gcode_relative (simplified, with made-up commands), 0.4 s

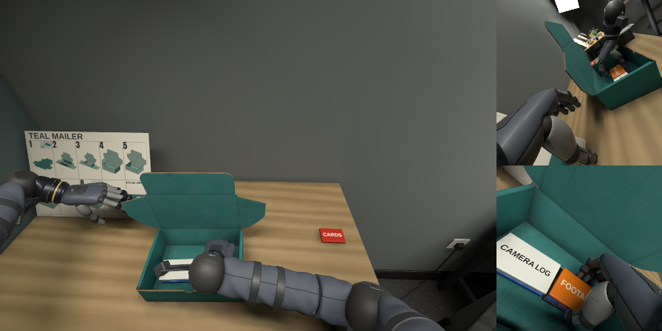R 442 104 886, 0 0 -100, 100 2 0, 58, tips 15 8 124, 21 82 125, 4 81 125, -13 81 122, -27 89 109. L 539 405 984, 7 -37 -93, -18 91 -37, 80, tips 15 1 124, 21 -94 125, 4 -94 125, -12 -95 122, -28 -96 106. Base. Camera 135 3 1522, 77 2 -64, 3 -100 0

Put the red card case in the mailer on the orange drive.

T1 G91 G1 X0.0 Y0.0 Z0.0 A0.0 B0.0 C0.0 S70.5
T1 M100 (thumb) -0.1 -1.4 0.1
T1 M100 (index) 0.0 3.1 0.0
T1 M100 (middle) 0.1 4.8 0.0
T1 M100 (ring) 0.0 5.4 0.0
T1 M100 (little) -0.4 -0.7 0.4
T2 G91 G1 X0.0 Y0.0 Z0.0 A0.0 B0.0 C0.0 S80.4
